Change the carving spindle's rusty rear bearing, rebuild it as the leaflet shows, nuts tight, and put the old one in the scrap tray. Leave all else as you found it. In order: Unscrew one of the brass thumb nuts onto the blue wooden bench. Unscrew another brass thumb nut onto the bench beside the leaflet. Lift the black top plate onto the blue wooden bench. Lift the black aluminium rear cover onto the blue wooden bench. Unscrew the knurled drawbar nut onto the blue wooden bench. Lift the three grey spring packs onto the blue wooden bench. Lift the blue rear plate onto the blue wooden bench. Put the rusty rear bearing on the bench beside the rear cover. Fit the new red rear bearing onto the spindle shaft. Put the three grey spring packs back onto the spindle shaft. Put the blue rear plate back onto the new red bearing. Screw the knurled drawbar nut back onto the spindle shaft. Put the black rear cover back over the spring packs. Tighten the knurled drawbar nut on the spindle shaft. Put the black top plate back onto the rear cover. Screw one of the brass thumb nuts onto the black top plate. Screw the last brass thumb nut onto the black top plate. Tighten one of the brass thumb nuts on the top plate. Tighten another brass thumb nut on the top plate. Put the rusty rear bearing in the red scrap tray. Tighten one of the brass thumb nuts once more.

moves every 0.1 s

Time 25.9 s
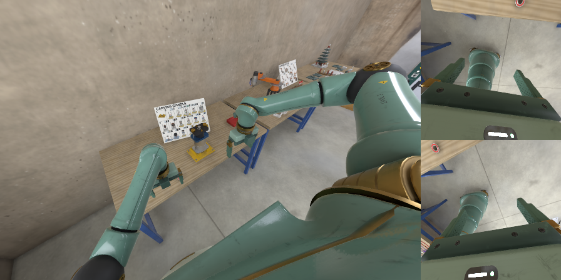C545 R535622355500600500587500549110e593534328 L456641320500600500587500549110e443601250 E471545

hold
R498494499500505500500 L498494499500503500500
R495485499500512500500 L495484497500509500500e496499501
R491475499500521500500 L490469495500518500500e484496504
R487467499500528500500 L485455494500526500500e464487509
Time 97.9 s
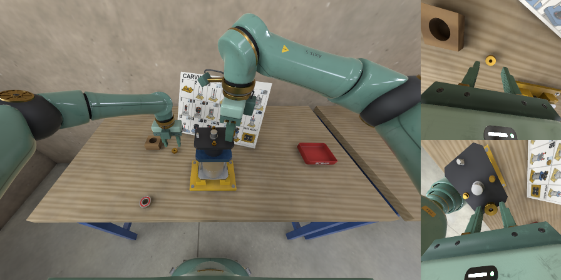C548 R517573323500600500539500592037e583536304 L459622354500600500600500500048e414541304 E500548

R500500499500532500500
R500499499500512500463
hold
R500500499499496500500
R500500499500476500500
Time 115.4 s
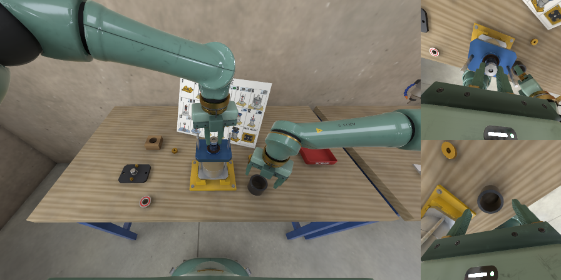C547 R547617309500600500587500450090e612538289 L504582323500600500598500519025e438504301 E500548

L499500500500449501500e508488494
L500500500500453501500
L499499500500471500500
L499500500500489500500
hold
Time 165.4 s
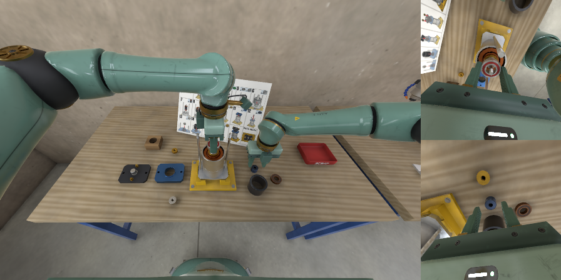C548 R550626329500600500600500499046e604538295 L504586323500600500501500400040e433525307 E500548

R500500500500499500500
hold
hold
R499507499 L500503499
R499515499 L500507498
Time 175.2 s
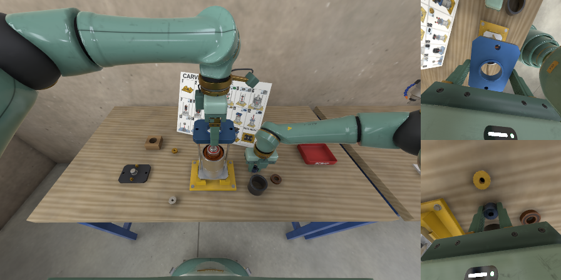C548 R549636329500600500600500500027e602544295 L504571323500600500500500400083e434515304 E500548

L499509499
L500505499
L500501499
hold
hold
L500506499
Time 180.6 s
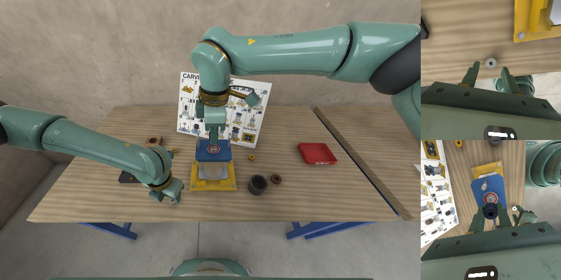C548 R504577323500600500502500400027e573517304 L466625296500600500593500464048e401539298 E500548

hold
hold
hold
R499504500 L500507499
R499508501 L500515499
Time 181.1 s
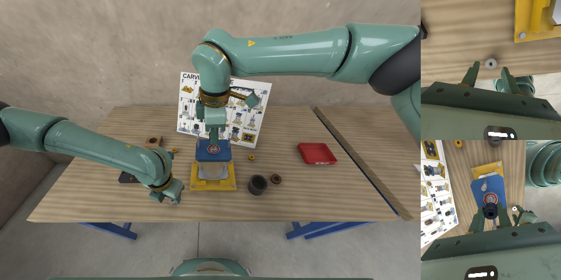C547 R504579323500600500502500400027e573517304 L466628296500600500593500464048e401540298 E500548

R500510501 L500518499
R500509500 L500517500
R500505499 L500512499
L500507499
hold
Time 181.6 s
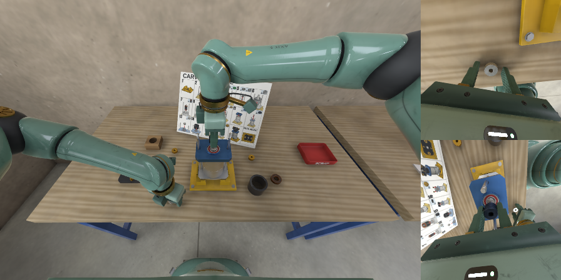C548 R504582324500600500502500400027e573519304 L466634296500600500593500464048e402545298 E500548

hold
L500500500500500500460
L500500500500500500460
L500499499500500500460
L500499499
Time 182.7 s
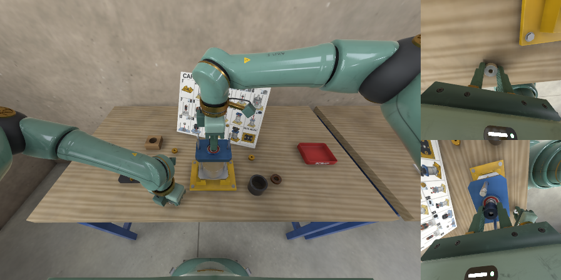C548 R504586324500600500502500400027e573522305 L466634296500600500593500464027e402545298 E500548

R500510499
R500508500
R500504500
hold
hold
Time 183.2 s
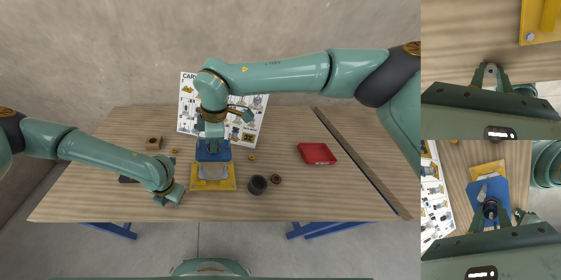C547 R504589324500600500502500400027e573524305 L466634296500600500593500464027e402545298 E500548

R500500500500500500513
hold
R500499499
L500498500
L500489500501497500500
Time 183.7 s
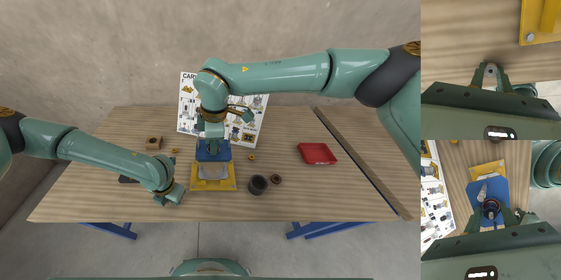C548 R504589324500600500502500400040e573524305 L466634296500600500594500465027e402545298 E500548

R500498500 L500477499501493500500
R500489499 L501461500500489500500
R500477499 L501449501499486501500
R501462500 L502444501499484501500
R503452498500500500540 L503443501500483500500
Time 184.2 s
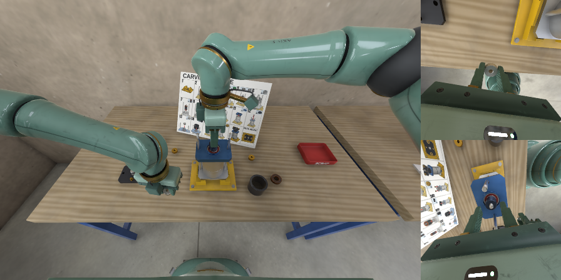C548 R505577324500600500502500400040e573518304 L467610297500600500599500488027e400529296 E500548

R515456494500495500540 L504444502500484500500
R530467489500490500538 L504443503499484500500
R544483486499486500500 L506443502499484500500
R551495484499484500500 L506443503500483501500
R553502482500482499500 L509445506500482501500
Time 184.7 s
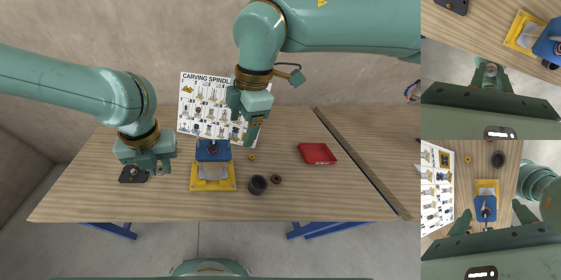C548 R524565317499600500524501403090e590509296 L469579298500600501598500519027e400506289 E500548

R552507482500481499500 L515448510499481500500
R547519484499479499500 L526458518499480500500
R540533487499478499500 L536470525500480500500e538480507
R527546492499479500500 L542485530500481500500
R515552495500480500500 L544495533500482500500
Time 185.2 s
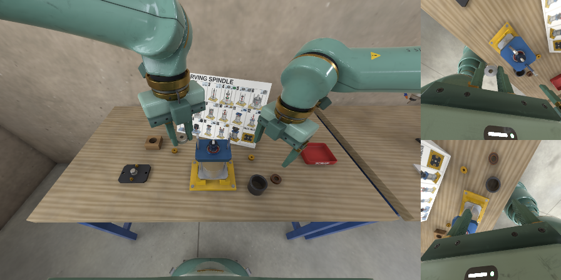C548 R544582310499600500559500419090e610517286 L486563310499600499585501552027e416492289 E500548

R508554497500482499500 L545501533501483499500
R505555498500482500500 L544505531502484499500
R504555498500483500500 L533512523501486499500
R503553498500484500500 L521518515501488500500
R501544498500487500500 L509515507501492500500
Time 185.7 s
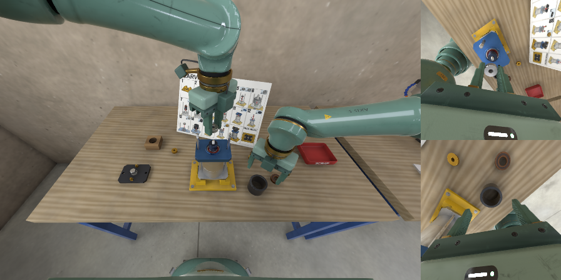C548 R547611309500600499582499442090e611531288 L504569322499600499569501573027e438495295 E500548

R501534499501489500500 L502509502
R501519500501493500500 L499504500501499499500
R500509499
R499503499500499500500
hold
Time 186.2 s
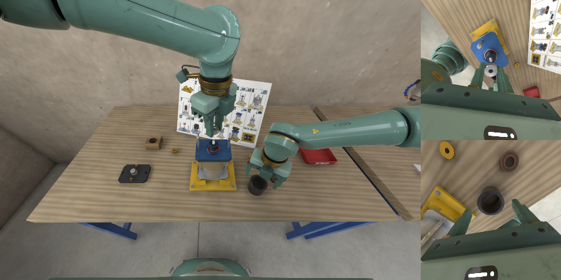C548 R547619309500600500586499450090e610536290 L504570323500600500567500574027e439496296 E500548

hold
R500508500 L500509499
R499517499 L499517500
R499522499 L499520500
R499520499 L500517500
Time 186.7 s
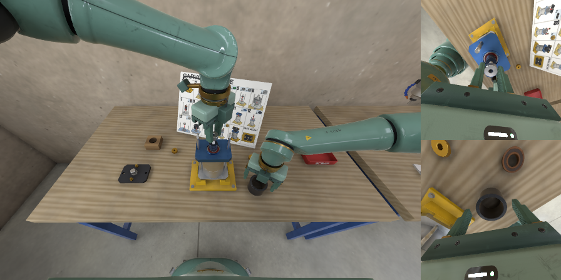C548 R547626309501600500586499450090e609540291 L504577323500600500567500574027e439499298 E500548

R500514499501500501500 L500514499
R500507499 L500511499
R500502499 L500506499
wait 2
R500500500500500500460
R500500500500500500460
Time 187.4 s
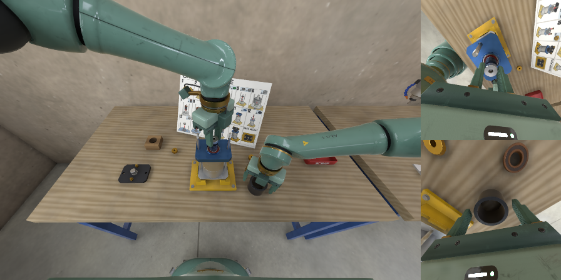C547 R547629309500600500586500450090e609542291 L504581323500600500567500574027e440501299 E500548

R500500500500500500460
hold
hold
hold
R500499499500500500460
R500499499500500500490
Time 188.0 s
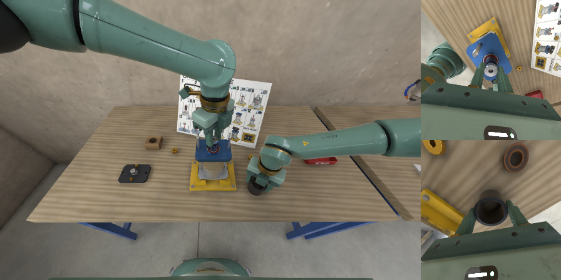C548 R547629309500600500586501450065e609542291 L504581323500600500567500574027e440501299 E500548

R500499500500500500490
R500499500500500500490
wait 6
R499499500
hold
hold
hold
L500502499500523500500
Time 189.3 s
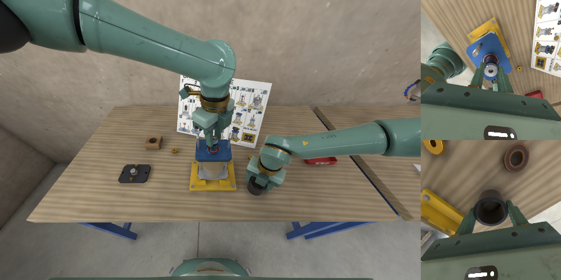C548 R547629309500600500586501450065e609542291 L504581323500600500567500574027e440501299 E500548

L500502499500547500500
L499502500500556500500
L499502500500557500500
L500502499500556500500
L500502499500556500500
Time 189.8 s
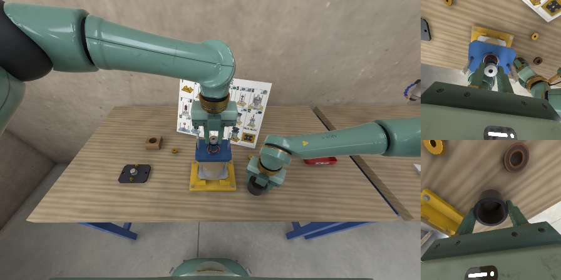C548 R547629309499600500586501450065e609542291 L504581323500600500599500487027e435512304 E500548

L499502500500556500500
L499502500500556500500
L499502500500557500500
L499502499500556500500
L499502500500556500500
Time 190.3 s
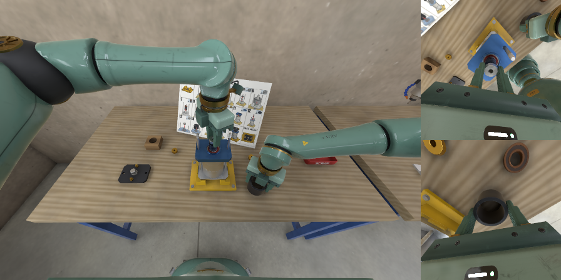C548 R547629309499600500586501450065e609542291 L504581323500600500539500408027e433523306 E500548

L500502500500557500500
L500502500500556500500
L499502499500556500500
L499502500500557500500e503526502
L499502500500557500500
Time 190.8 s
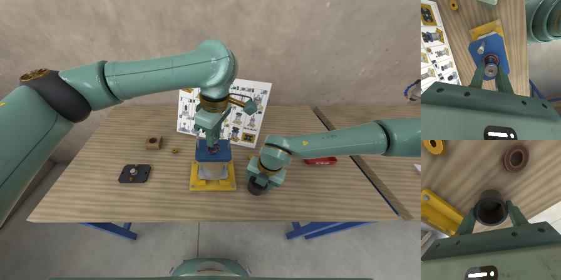C547 R546629309499600500586501450065e609542291 L504581323500600500439500420027e433535308 E500548

L499502500500556500500
L499502500500556500500
L499502500500557500500e505524499
L499502500500557500500
L499501500500556500500e504516498
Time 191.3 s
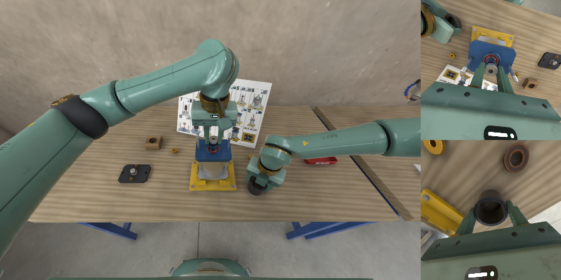C548 R547629309500600500586501450065e609542291 L504581323500600500401500512027e436546308 E500548

L499501500500556500500e502507499
L499501500500556500500e500502500
L499501500500557500500e500502500
L499501500500557500500e500502500
L499501499500557500500e500500500
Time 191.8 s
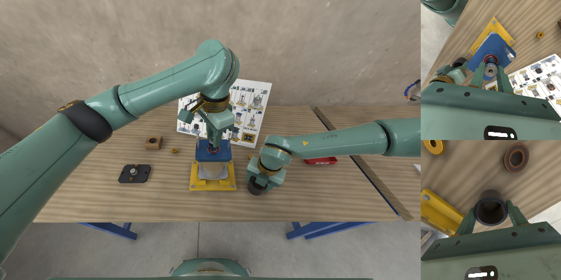C547 R547629309500600500586501450065e609542291 L504581323500600500461500592027e436548307 E500548

L499501500500557500500
L499500500499552500500
L499500500500533500500
hold
L500500499500502500500
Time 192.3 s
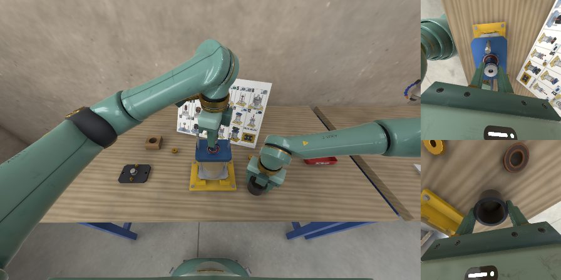C548 R547629309500600500586501450065e609542291 L504581323500600500531500595027e437552307 E500548

hold
hold
L499500500499500500510
L499500500500496500500
L500500499500477500500
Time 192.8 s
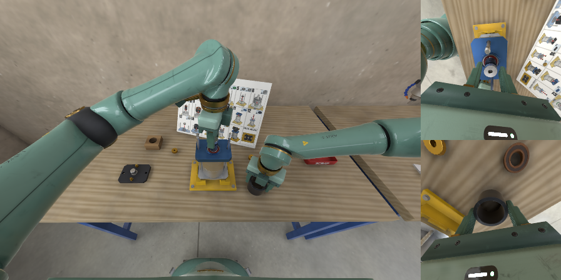C548 R547629309500600500586501450065e609542291 L504581323500600500529500596037e437551307 E500548

L500500499500456500500
L500499500500446500500
L500499500500444500500
L500499499500444500500
L500499499500445500500
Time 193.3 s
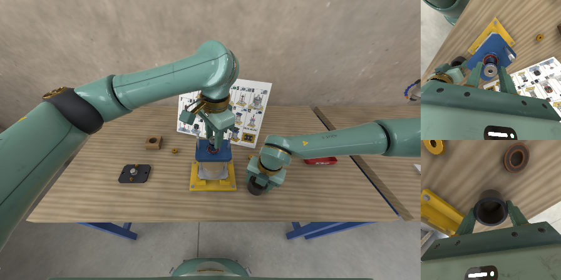C548 R547629309500600500586501450065e609542291 L504581323500600500439500579037e434540308 E500548

L499499499500445500500
L499499500500444500500
L500499500500445500500e499483499
L500499499500444500500
L500499499500445500500
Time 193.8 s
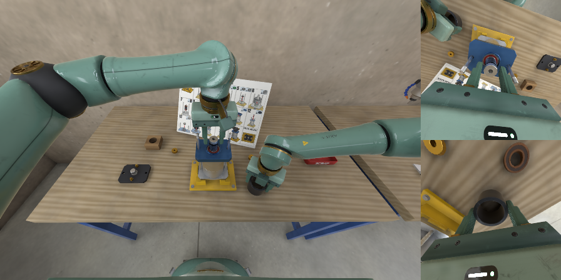C548 R547629309500600500586501450065e609542291 L504581323500600500400500497037e433529307 E500548

L500499499500445500500
L500499499500445500500
L500499499500445500500
L500499499500444500500
L500499499500444500500
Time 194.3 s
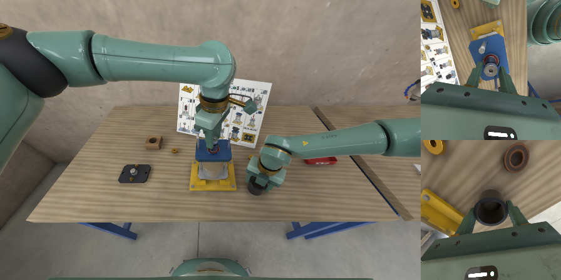C548 R547629309500600500586501450065e609542291 L504581323500600500462500408037e434518305 E500548

L500499499500445500500
L500499500500446500500
L500499500500445500500
L500499499499444500500e509477491
L500499499499444500500
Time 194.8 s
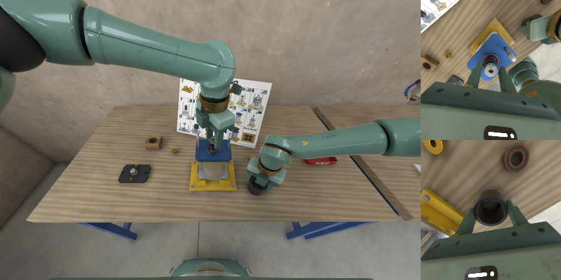C548 R547629309500600500586501450065e609542291 L504581323500600500561500420037e437506301 E500548

L500499500500445500500
L500499500500444500500e507488494
L500499499500445500500e503496498
L499500499500445500500e501498499
L499500499500444500500e500500500
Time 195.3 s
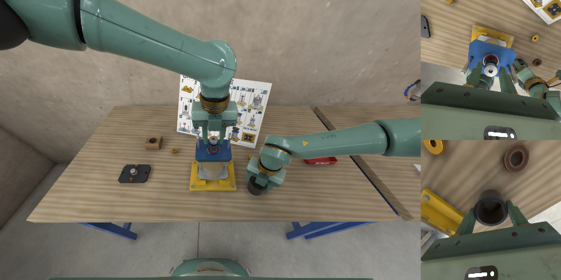C548 R547629309500600500586501450065e609542291 L504581323500600500599500512037e441500298 E500548

L500499499500444500500e498502501
L500499500500448500500
L500500500500468500500
L501499499500489500463
L501499498500498500500
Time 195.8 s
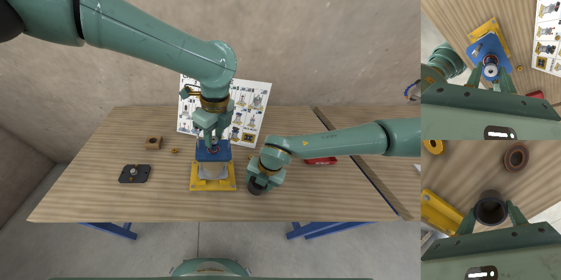C547 R547629309500600500586501450065e609542291 L504581323500600500567500574025e442498297 E500548

L500499499500504500500
L500499499500523500500
L500500499500544500500
L500500499500554500500
L500500500500556500500
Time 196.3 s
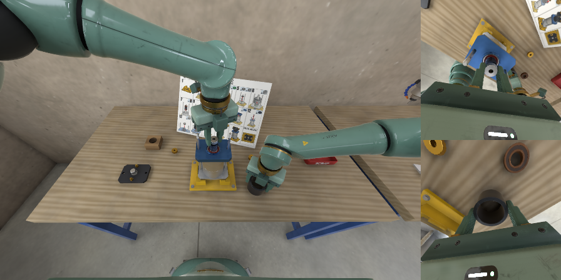C548 R547629309500600500586501450065e609542291 L504581323500600500596500528025e438504300 E500548

L500500500500556500500
L500500499500556499500
L500500499500555499500
L500500499500556500500
L500500499500556500500
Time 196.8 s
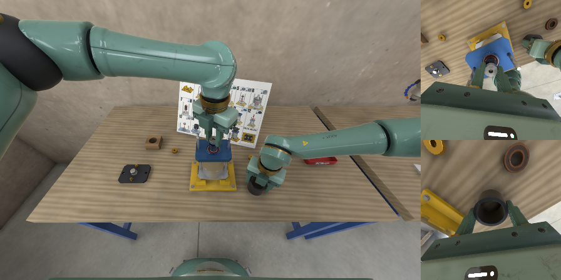C548 R547629309500600500586501450065e609542291 L504581323500600500572500431025e434516305 E500548

L500500499500555500500
L500500499500555500500
L500500499500556500500
L500500499500555500500
L500500499499556500500
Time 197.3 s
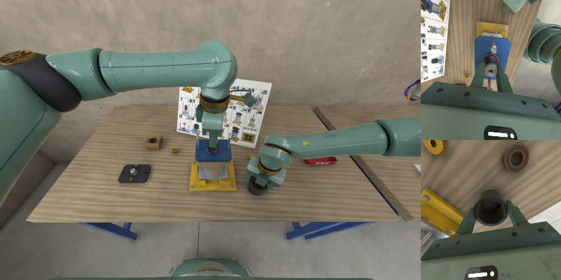C548 R547629309499600500586501450065e609542291 L504581323500600501477500403025e433528307 E500548

L500500499499556500500
L500500499500556500500
L500500499500555500500e503525501
L500500499499555500500
L500500499499556500500
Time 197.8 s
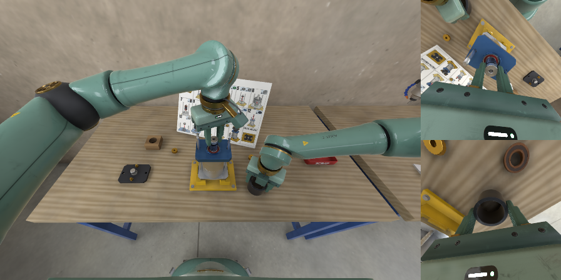C548 R547629309500600500586501450065e609542291 L504581323500600500404500472025e434540308 E500548

L500500499500556500500
L500500499500555500500
L500500499500555500500
L500500499500556500500e503510499
L500500499500556500500e501502500
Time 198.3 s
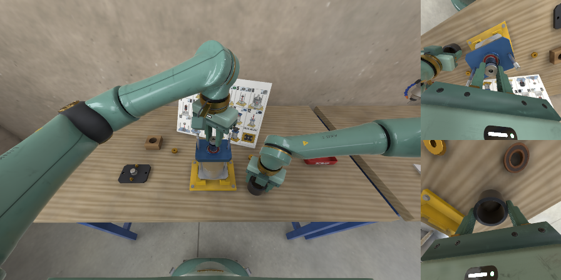C548 R547629309500600500586501450065e609542291 L504581323500600500427500569025e436548307 E500548

L500500499500556500500e500499500
L500500499500556500500e500499500
L500500499500555500500
L500500499500552500500
L500500499500532500500
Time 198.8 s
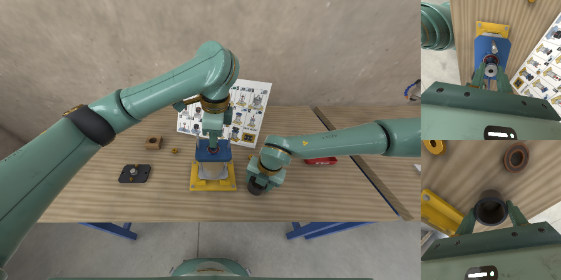C548 R547629309500600500587501450065e609542291 L504581323500600500521500598025e437551307 E500548

L500500499500512500500
hold
hold
L500500500500500500512
L500500499500496500500
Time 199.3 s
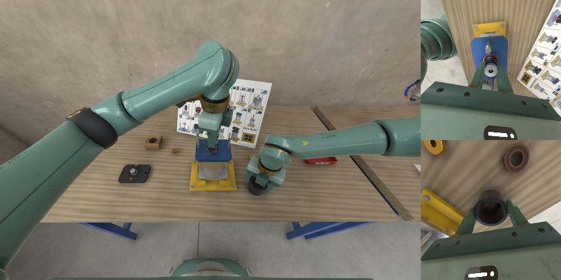C548 R547629309500600500586501450065e609542291 L504581323500600500531500595037e438552307 E500548

L500500499500476500500
L500499500500456500500
L499499500500447500500
L499499500500445500500
L500499499500444500500
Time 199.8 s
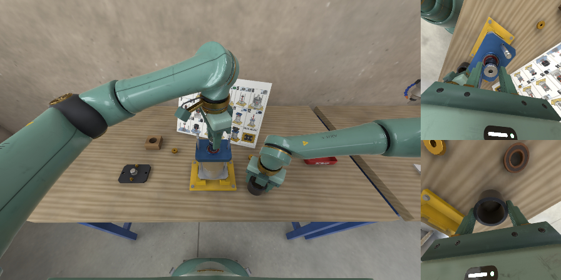C548 R547629309500600500586501450065e609542291 L504582323500600500458500591037e435543308 E500548

L500499499500444500500
L500499500500444500500
L500498500500444500500
L500498499500445500500
L500499499500445500500
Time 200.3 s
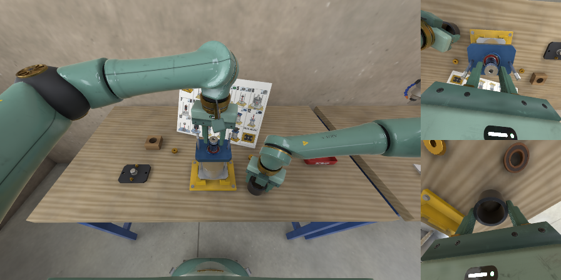C548 R547629309500600500586501450065e609542291 L504581323500600500400500508037e433531307 E500548

L500499499500445500500
L500499500500445500500
L500499499500444500500
L500499499500445500500
L500499499500445500500
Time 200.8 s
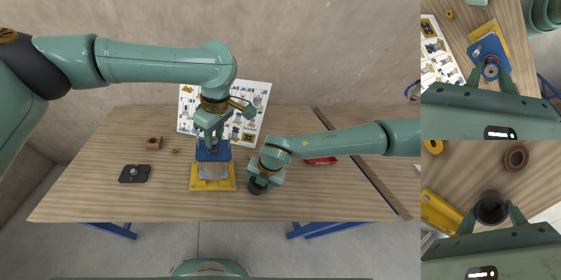C548 R547629309500600500586501450065e609542291 L504581323500600500443500418037e434519306 E500548

L499499500500445500500
L500499499500445500500
L500499499500445500500
L500499499500444500500
L500499500500444500500
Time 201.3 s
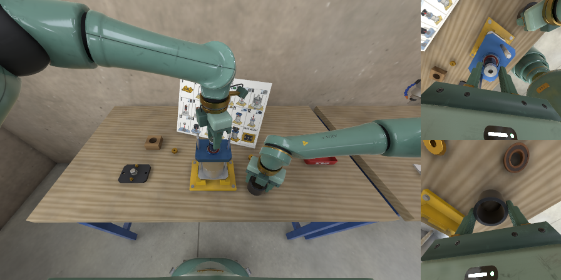C548 R547629309500600500586501450065e609542291 L504581323500600500543500410037e437508302 E500548

L500499499500445500500
L500499499500445500500
L500499500500445500500e505490495
L500499500500445500500e502498499
L499499499500444500500e500498499
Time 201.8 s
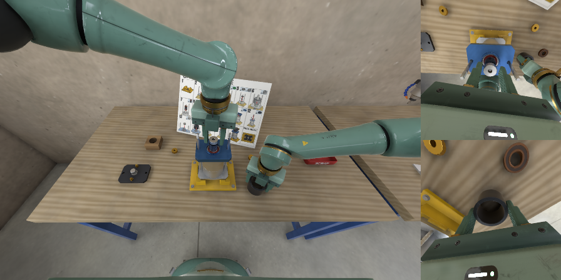C548 R547629309500600500586501450065e609543291 L504581323500600500600500491037e441501299 E500548

L499499499500444500500e500500500
L500499499500445500500e499500500
L500500500500449500500
L500499500500467500500
L500499499500488500463
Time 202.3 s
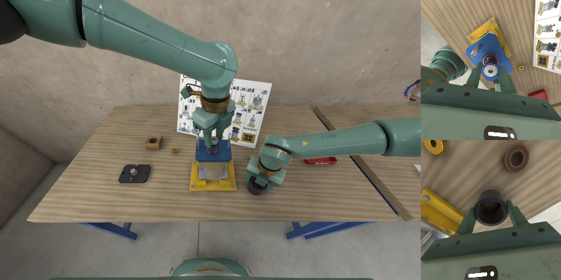C548 R547630309500600500586501450065e609543291 L504581323499600500569500573037e442498297 E500548

hold
L500500500500504500500
L500500500500523500500
L500500500500544499500
L500500500500554499500
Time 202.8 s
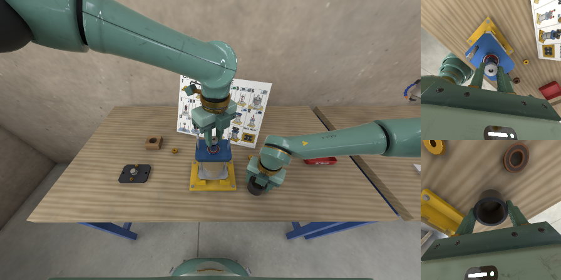C548 R547630309499600500586501450065e609543291 L504581323500600500588500548027e440502300 E500548

L500500500500556499500
L500500500501556500500
L500500499500556499500
L500500499500557499500
L501500500500556499500
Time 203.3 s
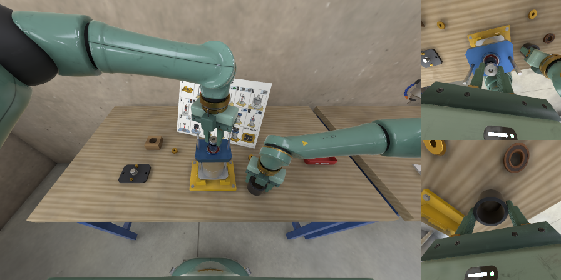C548 R547630309500600500586501450065e609543291 L504581323500600500585500448027e435514304 E500548

L501500500500556500500
L500500499500555500500
L500500499500556499500
L500500499500556499500
L501500499500556500500
